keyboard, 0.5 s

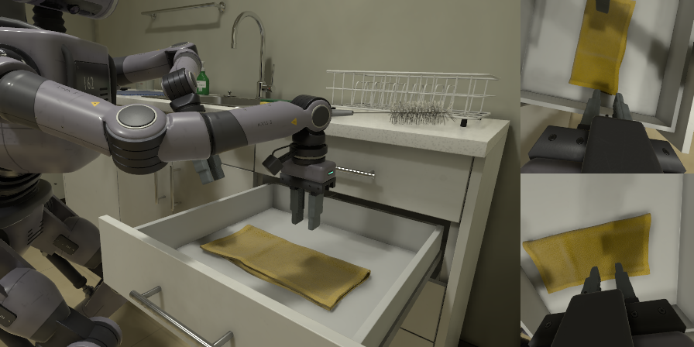R 102 261 634, 6 100 7, 76 1 -65, 28. L -96 207 728, 38 90 -21, -59 7 -80, 25. Camera 998, 1 26 97, 100 -5 0

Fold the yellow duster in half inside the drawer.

R> d1 r1 s1 L> d16 f87 s11 k3 e1 j2
